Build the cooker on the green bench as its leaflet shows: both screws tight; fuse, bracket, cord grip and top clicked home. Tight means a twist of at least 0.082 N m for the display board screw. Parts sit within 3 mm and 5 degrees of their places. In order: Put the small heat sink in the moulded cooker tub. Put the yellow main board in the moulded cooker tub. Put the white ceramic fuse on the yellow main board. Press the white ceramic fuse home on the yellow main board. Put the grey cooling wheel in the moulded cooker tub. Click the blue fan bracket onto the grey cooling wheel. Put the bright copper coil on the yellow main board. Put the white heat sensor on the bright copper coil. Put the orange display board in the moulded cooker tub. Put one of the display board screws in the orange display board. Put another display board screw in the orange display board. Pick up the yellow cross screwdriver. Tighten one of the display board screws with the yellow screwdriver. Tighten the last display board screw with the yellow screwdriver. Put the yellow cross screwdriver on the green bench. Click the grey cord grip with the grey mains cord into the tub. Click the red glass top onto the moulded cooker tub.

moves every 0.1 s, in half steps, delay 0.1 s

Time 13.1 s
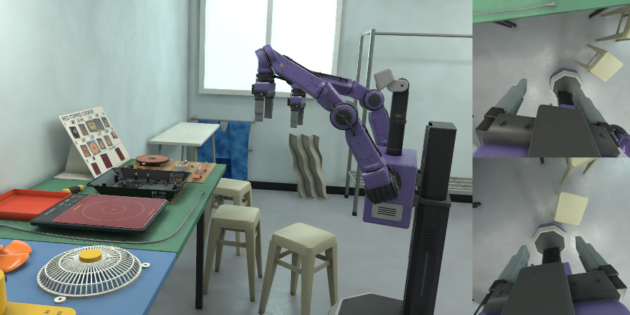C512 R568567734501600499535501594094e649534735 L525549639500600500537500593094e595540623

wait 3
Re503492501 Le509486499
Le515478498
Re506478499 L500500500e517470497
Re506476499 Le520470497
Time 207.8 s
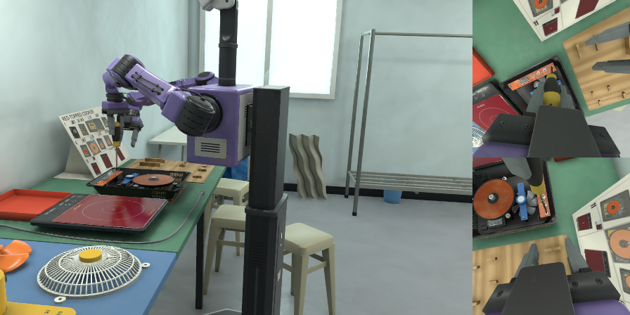C512 R381592707495582443400500508054e465524745 L379575679500600500571500570029e415509602

L500502500498566501500
L500502500498564501500e490518495
L497502499500564500500
L497502499500564500500
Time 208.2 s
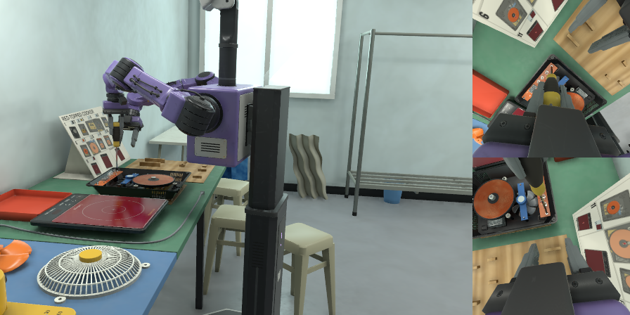C512 R381592707495582443400500508054e465524745 L379575679500600500591501541029e413512602

L497502499500564500500
L498502501500564500500
L498502501500564500500
L498502501500564500500
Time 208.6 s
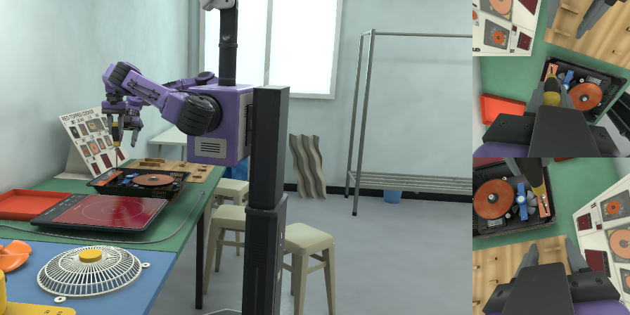C512 R381592707495582443400500508054e465524745 L379575680500600500600500497029e412514601

L500502500500566500500e492518498
L500502500500566500500
L498502501500564500500
L499502503500564500500
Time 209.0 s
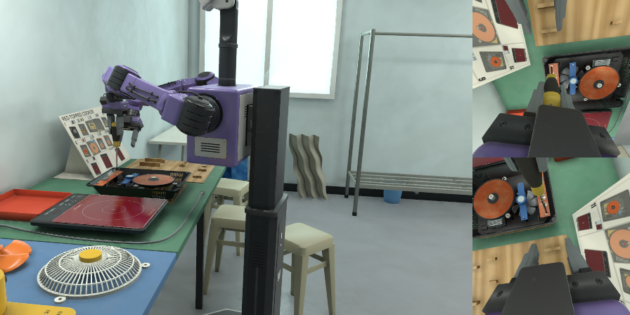C512 R381592707495582443400500508054e465524745 L380575680500600500592500462029e411517601

L500500500500484500500
hold
hold
hold
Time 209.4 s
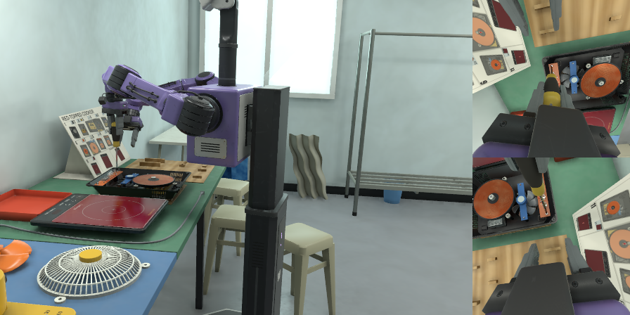C512 R381592707495582443400500508054e465524745 L380575680500600500591500458029e411517601

hold
L500500500500508500500
L502498499500518500500e495508496
L502498499500526500500
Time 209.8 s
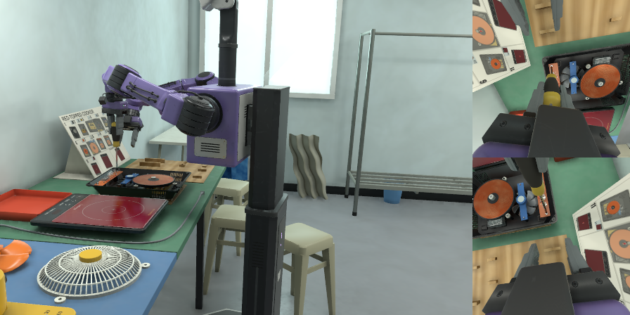C512 R381592707495582443400500508054e465524745 L380575680500600500591500458029e411517601

L500498500500526500500
L500500500500518500500
hold
hold
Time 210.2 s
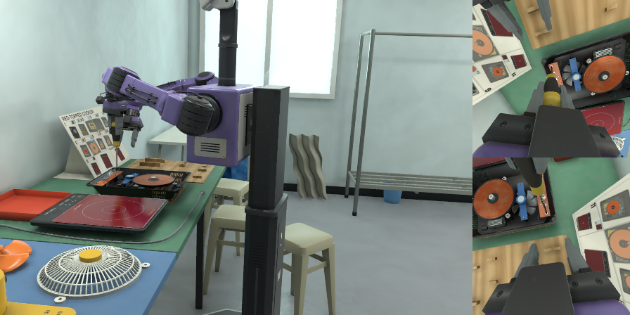C512 R381592707495582443400500508054e465524745 L380575680500600500583500445029e410518601

hold
L500500500500508500500
L500500500500514500500
L500500500500514500500
hold
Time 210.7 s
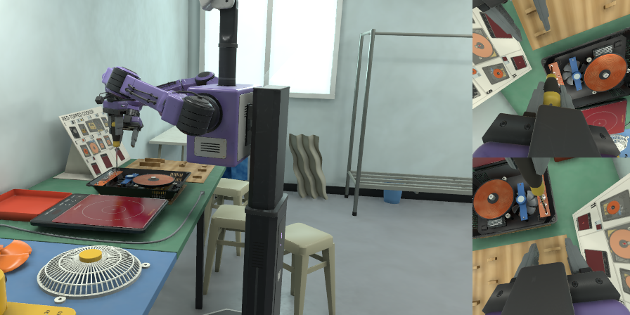C512 R381592707495582443400500508054e465524745 L380575680500600500581500441029e410518601

hold
hold
L500498500500496500500
L500498500500492500500
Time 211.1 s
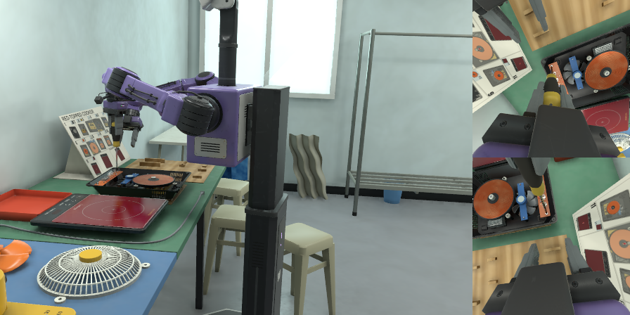C512 R381592707495582443400500508054e465524745 L380575680500600500579500439029e410518601

L500498500500488500500
L502496499500486500500
hold
L501494497500492500500
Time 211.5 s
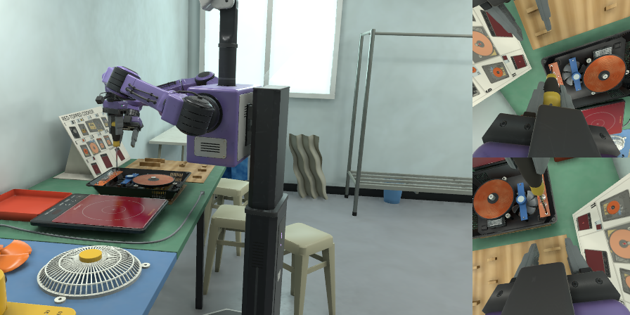C512 R381592707495582443400500508054e465524745 L380575680500600500583500444029e410518601

L501478497
L500460496500500500500
L500454481500512500500
L497462462500524500500e486484455
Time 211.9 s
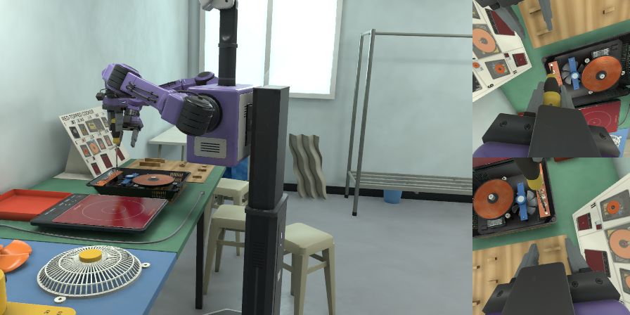C512 R381592707495582443400500508054e465524745 L380570679500600500584500446029e411516601

L498476428500546500500e467490417
L496486399500564500500
L495492378500578500500
L497492373499582498500
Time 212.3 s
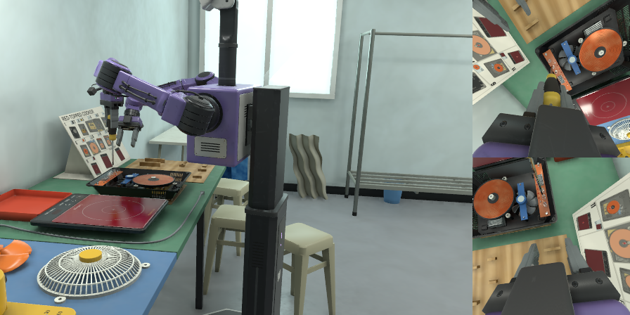C512 R381592707495582443400500508054e465523745 L380566666499600500564501424029e406513588

L496492376499580498500e480522376
L498494383499576498500e487530388
L496500399499566498500
L496504418497552499500
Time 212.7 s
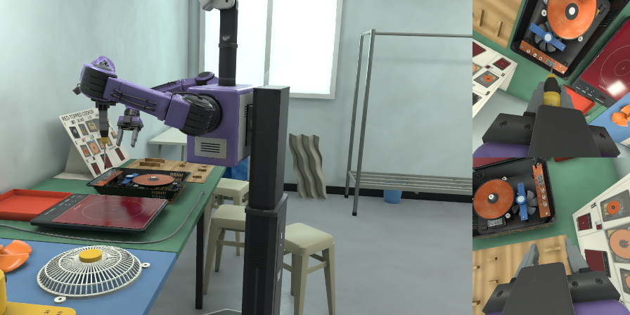C512 R381592707495582443400500508054e465524745 L379565646499600501526501403029e402516565

L497518445497534499500
L498530471499520498500
L500532488
L500526496
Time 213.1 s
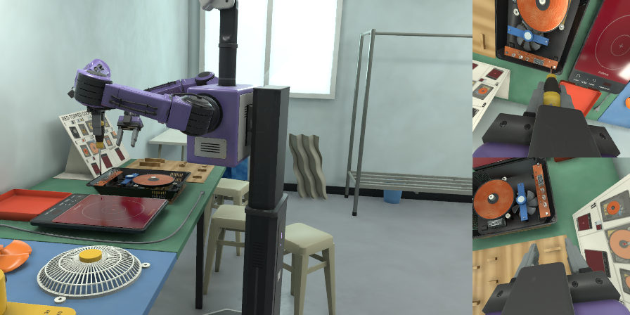C512 R381592707495582443400500508054e465524745 L379567634500600500501500400029e402520554

L500514500
hold
hold
hold
hold
